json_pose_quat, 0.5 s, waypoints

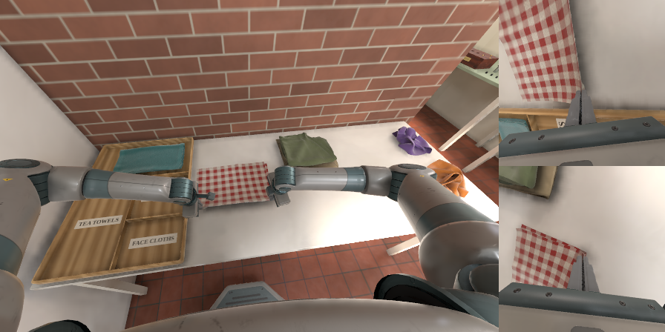R 529 -160 847, 27 2 -96, -95 -18 -27, 2. L 519 170 848, 27 0 -96, -96 -2 -27, 2. Base. Head -7 51. Camera 133 -9 1581, 63 -7 -78, -11 -99 0
{"right": {"position": [0.529, -0.160, 0.847], "rotation": [0.095, -0.761, 0.635, -0.098], "gripper": 0.002}, "left": {"position": [0.519, 0.170, 0.848], "rotation": [0.095, -0.706, 0.695, -0.098], "gripper": 0.002}, "base": [0.000, 0.000, 0.000], "head": [-0.114, 0.884]}

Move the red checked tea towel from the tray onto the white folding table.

{"right": {"position": [0.478, -0.163, 0.832], "rotation": [0.097, -0.765, 0.627, -0.111], "gripper": 0.000}, "left": {"position": [0.468, 0.171, 0.833], "rotation": [0.105, -0.708, 0.690, -0.103], "gripper": 0.001}}
